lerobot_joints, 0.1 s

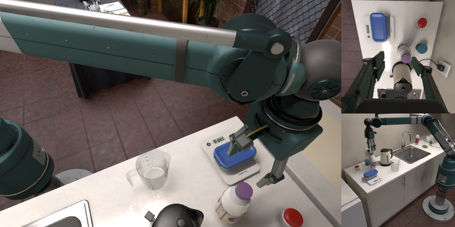R joints 39 43 92 1 90 -39, 850 -654 326, 0 1 -100, 0 -100 -1, 90. Torso joints 171. Camera 566 -773 808, 27 58 -77, 91 -42 0
{"j1.pos": 38.7, "j2.pos": 42.8, "j3.pos": 91.6, "j4.pos": 0.5, "j5.pos": 90.2, "j6.pos": -38.6, "grip.pos": 55, "t1.pos": 171.2}

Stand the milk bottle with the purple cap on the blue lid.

{"j1.pos": 39.8, "j2.pos": 42.7, "j3.pos": 93.0, "j4.pos": 0.1, "j5.pos": 90.3, "j6.pos": -39.6, "grip.pos": 55, "t1.pos": 171.2}
